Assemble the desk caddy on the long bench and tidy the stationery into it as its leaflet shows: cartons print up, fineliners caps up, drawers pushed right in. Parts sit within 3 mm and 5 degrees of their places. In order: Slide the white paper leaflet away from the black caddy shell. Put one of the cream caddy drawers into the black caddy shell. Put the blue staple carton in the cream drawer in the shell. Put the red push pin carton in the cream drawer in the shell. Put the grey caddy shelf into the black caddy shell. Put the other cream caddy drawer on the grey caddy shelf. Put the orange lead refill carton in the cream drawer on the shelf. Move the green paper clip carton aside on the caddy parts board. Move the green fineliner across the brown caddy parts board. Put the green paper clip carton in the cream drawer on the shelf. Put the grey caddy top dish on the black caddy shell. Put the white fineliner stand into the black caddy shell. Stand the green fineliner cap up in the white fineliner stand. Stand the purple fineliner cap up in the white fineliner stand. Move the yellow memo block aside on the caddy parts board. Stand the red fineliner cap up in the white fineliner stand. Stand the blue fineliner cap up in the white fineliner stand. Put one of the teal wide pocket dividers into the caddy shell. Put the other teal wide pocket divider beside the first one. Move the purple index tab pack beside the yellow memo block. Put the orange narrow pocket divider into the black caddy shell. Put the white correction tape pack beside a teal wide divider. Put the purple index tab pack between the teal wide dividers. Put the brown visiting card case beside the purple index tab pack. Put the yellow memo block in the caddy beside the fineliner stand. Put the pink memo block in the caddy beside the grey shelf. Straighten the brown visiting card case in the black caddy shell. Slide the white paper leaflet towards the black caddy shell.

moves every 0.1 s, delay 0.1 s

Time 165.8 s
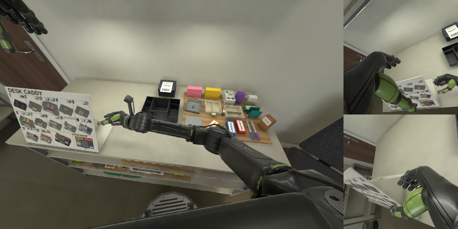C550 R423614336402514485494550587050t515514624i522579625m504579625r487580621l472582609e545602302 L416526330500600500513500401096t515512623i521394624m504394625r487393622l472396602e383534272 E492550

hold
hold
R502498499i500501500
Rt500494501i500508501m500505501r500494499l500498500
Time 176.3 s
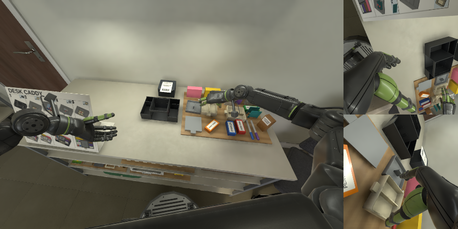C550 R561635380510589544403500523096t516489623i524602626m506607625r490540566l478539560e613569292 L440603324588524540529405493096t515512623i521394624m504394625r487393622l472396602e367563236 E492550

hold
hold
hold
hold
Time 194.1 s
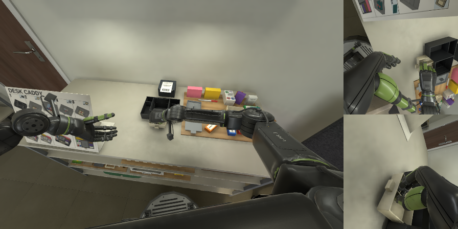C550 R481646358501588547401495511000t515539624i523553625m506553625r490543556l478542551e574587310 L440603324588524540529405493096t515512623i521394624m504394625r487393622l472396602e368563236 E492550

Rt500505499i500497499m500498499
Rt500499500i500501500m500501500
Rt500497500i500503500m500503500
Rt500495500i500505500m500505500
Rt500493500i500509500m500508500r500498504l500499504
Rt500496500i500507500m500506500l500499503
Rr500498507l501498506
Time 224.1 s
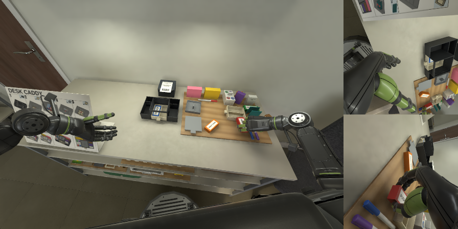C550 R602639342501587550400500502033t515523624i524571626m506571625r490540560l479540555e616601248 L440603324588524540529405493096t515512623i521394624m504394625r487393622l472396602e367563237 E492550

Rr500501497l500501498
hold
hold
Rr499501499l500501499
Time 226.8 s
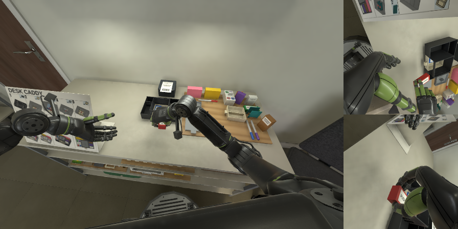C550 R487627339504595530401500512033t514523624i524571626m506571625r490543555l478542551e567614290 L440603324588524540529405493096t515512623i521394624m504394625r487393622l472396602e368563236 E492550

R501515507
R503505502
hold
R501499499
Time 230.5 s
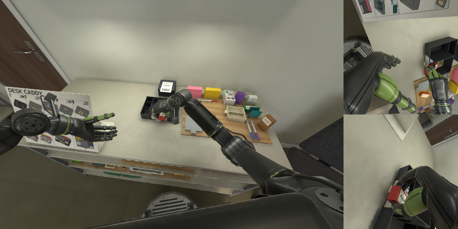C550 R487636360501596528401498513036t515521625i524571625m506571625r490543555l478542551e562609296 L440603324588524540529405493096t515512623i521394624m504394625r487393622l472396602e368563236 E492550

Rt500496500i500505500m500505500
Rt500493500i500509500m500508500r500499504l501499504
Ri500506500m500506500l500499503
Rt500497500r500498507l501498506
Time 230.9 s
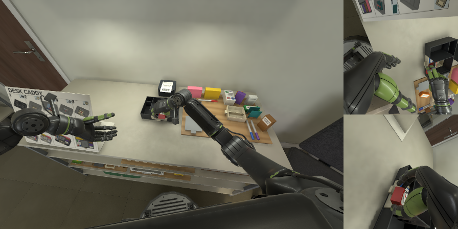C550 R487636360501596528401498513048t514516625i524578626m506578626r490542558l478541553e562609296 L440603324588524540529405493096t515512623i521394624m504394625r487393622l472396602e368563236 E492550

Rr500499503l500499503
Rr500500502
Rr500500502l500500502
Rr500501503
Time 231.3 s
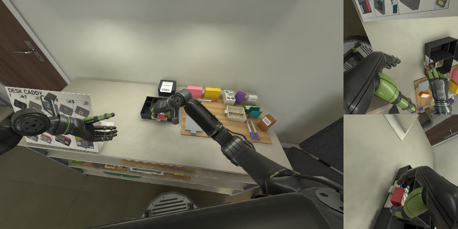C550 R487636360501596528401498513051t514514625i524580625m506580625r490541562l478539557e562609296 L440603324588524540529405493096t515512623i521394624m504394625r487393622l472396602e368563236 E492550

R501499498r500500502
R501498493501500500500r500500502l501500502
R501496487503500499500
R501497487508500498500
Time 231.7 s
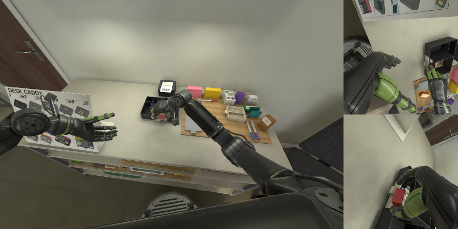C550 R487636358502595530401498513051t514514625i524580625m506580625r490541565l479539559e563610294 L440603324588524540529405493096t515512623i521394624m504394625r487393622l472396602e368563236 E492550

R502498489512501498500r500499501
R503498488515501498500
R503498488517500497500
R503499489516500497500
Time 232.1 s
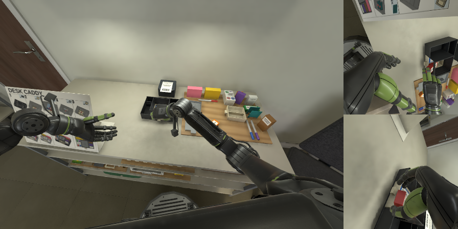C550 R488635354505588547401499514051t514514625i524580625m506580625r490540566l479539560e567614290 L440603324588524540529405493096t515512623i521394624m504394625r487393622l472396602e368563236 E492550

R503499489515501497500
R503498491513501498500
R502498493510500499500
R501499496505500499500
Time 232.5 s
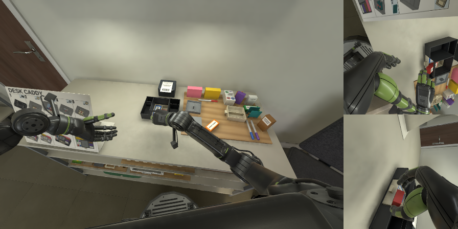C550 R489634351509576564401500514051t514514625i524580625m506580625r490540566l479539560e570618283 L440603324588524540529405493096t515512623i521394624m504394625r487393622l472396602e368563236 E492550

hold
hold
hold
R501498499t501501500i500499500m500498500
Rt501512500i500488500m500488500
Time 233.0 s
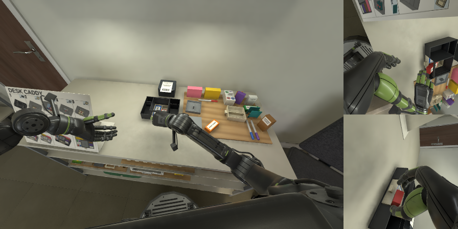C550 R489634350510574566401500514051t514514625i524580625m506580625r490540566l479539560e570619281 L440603324588524540529405493096t515512623i521394624m504394625r487393622l472396602e368563236 E492550

Rm500488500
Rt500512500i500487500m500487500
Rt500511500i500487500m500487500
Rt500511500i500494500m500494500
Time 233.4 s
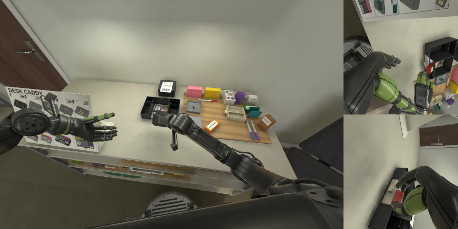C550 R489634350510574566401500514028t515525625i524568626m506567626r490540566l479539560e570619282 L440603324588524540529405493096t515512623i521394624m504394625r487393622l472396602e368563236 E492550

Rt500504500i499493500m500494500
Rt500505500
Rt500505498i499495498m500495498r500500499l500500499
R501501503t500502499i500498499m500498499r500501500l500499500
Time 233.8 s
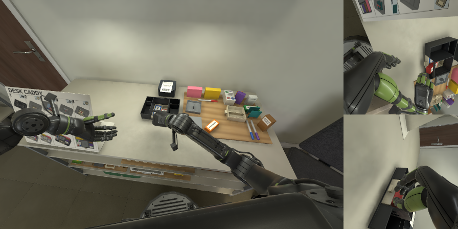C550 R489634350510574566401500514010t515534625i524558626m506559626r490540566l479539560e570619282 L440603324588524540529405493096t515512623i521394624m504394625r487393622l472396602e368563236 E492550

R501503508i500501500m499500500
R502506510t499499501m500501501
R503509510
R503510510r500499500l500501500
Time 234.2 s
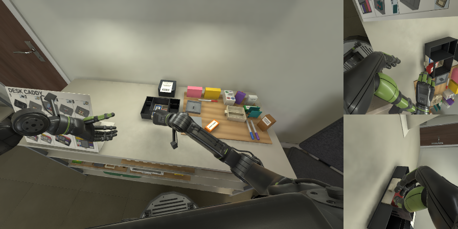C550 R489636353510574566401500514006t515536624i523557625m506557625r490541566l479538560e570618283 L440603324588524540529405493096t515512623i521394624m504394625r487393622l472396602e368563236 E492550

R503509511
R503506512
R502504511
R502502507
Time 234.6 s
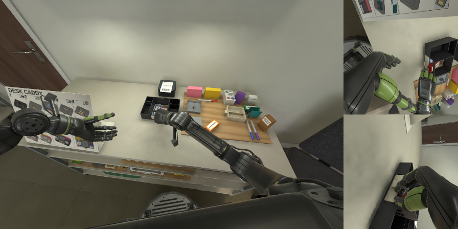C550 R490640359510574566401500514006t515536625i523557625m506557625r490540566l478539560e570617284 L440603324588524540529405493096t515512623i521394624m504394625r487393622l472396602e368563236 E492550

hold
hold
hold
hold
R500493491
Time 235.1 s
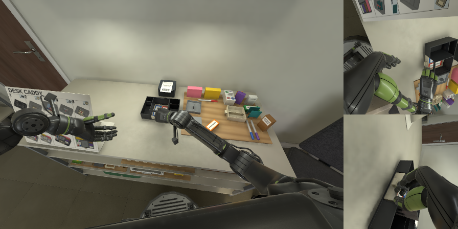C550 R490641361510574566401500514006t515536625i523557625m506557625r490540566l478539560e570617285 L440603324588524540529405493096t515512623i521394624m504394625r487393622l472396602e368563236 E492550

R498485484
R497476483
R497471486
R498472490
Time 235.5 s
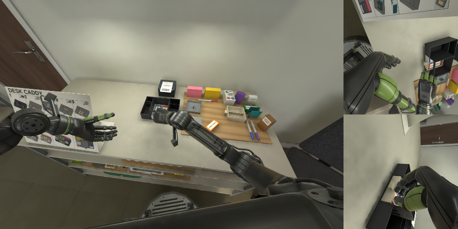C550 R489635355510574566401500514006t515536625i523558625m506557625r490540566l478539560e570617284 L440603324588524540529405493096t515512623i521394624m504394625r487393622l472396602e368563236 E492550

R500478493
R501488497
R501496499
hold
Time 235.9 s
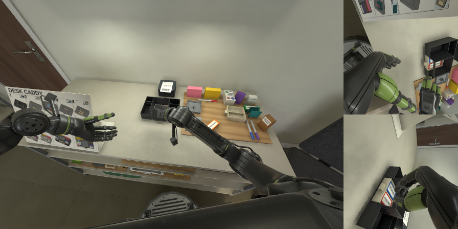C550 R488626353510574566401500514006t515536625i523558625m506557625r490540566l478539560e569616286 L440603324588524540529405493096t515512623i521394624m504394625r487393622l472396602e368563236 E492550

R501499499
R501498500t500506500i500495500m500495500
R501491506499505501500
R501485514497512501500t500506500i500494500m500494500
R500487522496518502500t501504499i500498499m500498499
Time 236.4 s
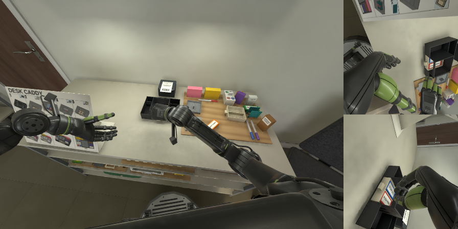C550 R488625354511575565402500517000t515540625i523554626m506554626r490540566l478539560e568616287 L440603324588524540529405493096t515512623i521394624m504394625r487393622l472396602e368563236 E492550

R501491528495523503500t501509497i499496498m499496498r500501498l501500499e475489518
R503496531494526503500t502515494i499493497m499493496r500500497l501500497e480481525
R505498534494527503500t502518493i498492497m499491496r500500497e476481522
R504500532495525504500i498492497r500500497l501500497e472485515
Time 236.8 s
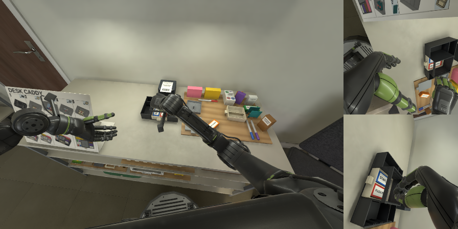C550 R489621365528580552413499549000t515544624i524552625m506551625r490540565l479539559e558611295 L440603324588524540529405493096t515512623i521394624m504394625r487393622l472396602e368563236 E492550

R503503526496522504500r500500497l500500498
R502513521497518503500r500500497l500500498
R501524516498513502500r500500497l500500498
R502526509499507501500r500500497l500501498
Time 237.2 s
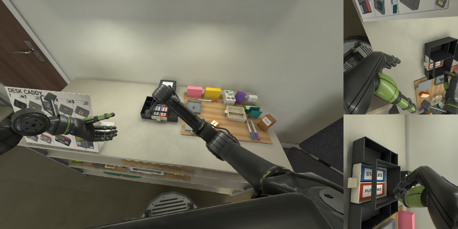C550 R491625377539586534434500575000t515545624i524551625m506550625r490540561l479540555e546605300 L440603324588524540529405493096t515512623i521394624m504394625r487393622l472396602e368563236 E492550

R502523502500503501500r500501497l500501498
R502521499l500501498
R502518499l500501498
R502511499r499501499
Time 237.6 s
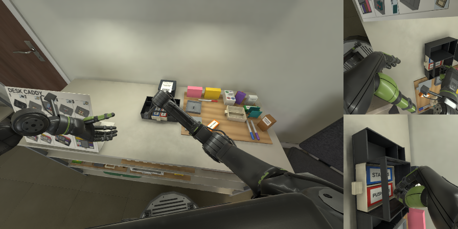C550 R491635379540586530440500580000t515545624i524551625m506550625r490541558l479541553e544607298 L440603324588524540529405493096t515512623i521394624m504394625r487393622l472396602e368563236 E492550

Rl500501499
Rr500501499
R501499499r500502499
R501500500
R501502501
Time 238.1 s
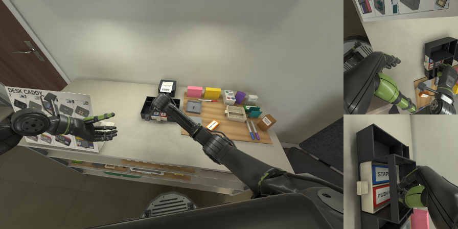C550 R491639379540586531440500580000t515545624i524551625m506550625r490542556l478542551e544608297 L440603324588524540529405493096t515512623i521394624m504394625r487393622l472396602e368563236 E492550

R500504502
R500505502
R500503501
hold
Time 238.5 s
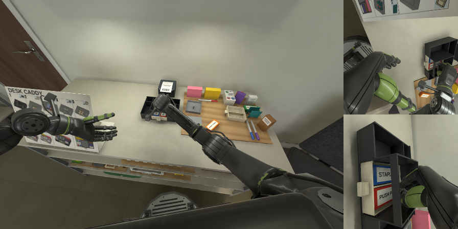C550 R491640381540586531440500580000t515545624i523551625m506550625r490543556l478542551e544607297 L440603324588524540529405493096t515512623i521394624m504394625r487393622l472396602e368563236 E492550

R502502499
R502502500
R503502501499500500500
R503502501
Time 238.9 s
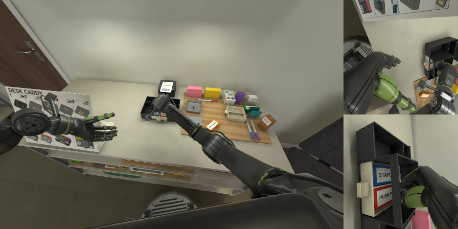C550 R491640381540586531439500580000t515545624i523550624m506550625r490543556l478542551e544607298 L440603324588524540529405493096t515512623i521394624m504394625r487393622l472396602e368563237 E492550

R504502501
hold
R503501500
R503496500
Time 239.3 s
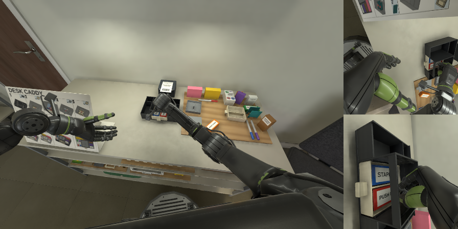C550 R491640382540587530439500580000t515545624i523550625m506550625r490543556l478542551e544607298 L440603324588524540529405493096t515512623i521394624m504394625r487393622l472396602e368563237 E492550

R503490499
R503482498
R502478497
R502478498
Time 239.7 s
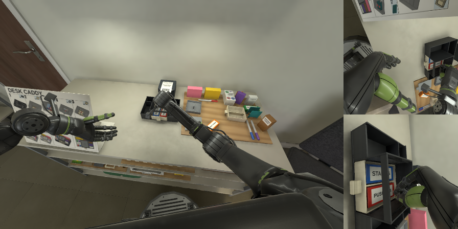C550 R492635381540586530439500580000t515545624i523551625m506550625r490543556l478542551e544606298 L440603324588524540529405493096t515512623i521394624m504394625r487393622l472396602e368563236 E492550

R502482499
R501489500
R501496499
hold
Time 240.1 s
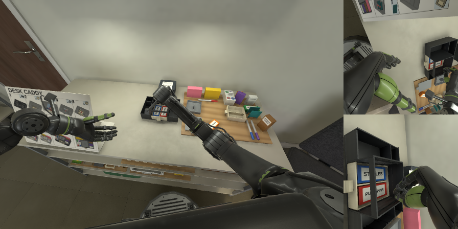C550 R492629381540586530439500580000t515545624i523551625m506550625r490543556l478542551e544605300 L440603324588524540529405493096t515512623i521394624m504394625r487393622l472396602e368563236 E492550

hold
R512491489498494501500t503519491i498491496m499491495
R524483477496488502500t504530484i496486493m499486491e540504500
R536486466495482503500t505532481i496484492m499485490e560504496
R543493458496478503500m500485491e567508484
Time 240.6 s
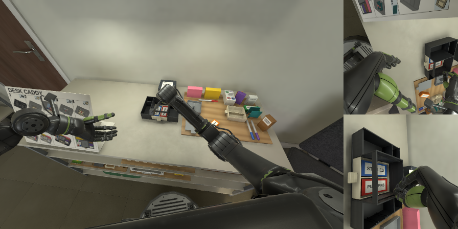C550 R497626376536588531433501574000t515547623i523551625m505550624r490543556l478542551e553606299 L440603324588524540529405493096t515512623i521394624m504394625r487393622l472396602e368563236 E492550

R544497454500476501500i499481491
R542498453504476500500
R540499455508476498500
R538503458510477497500t505529483
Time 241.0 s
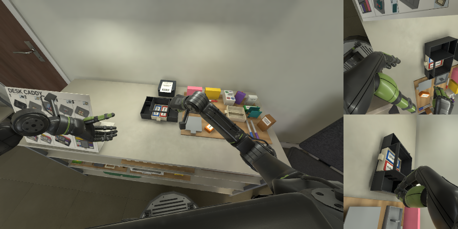C550 R514624358522588542411500546000t514549622i521553626m505549624r490543556l478542551e583609288 L440603324588524540529405493096t515512623i521394624m504394625r487393622l472396602e368563236 E492550

R534516464509481497500
R526529472508485497500
R518532481506490498500
R511526488504494498500
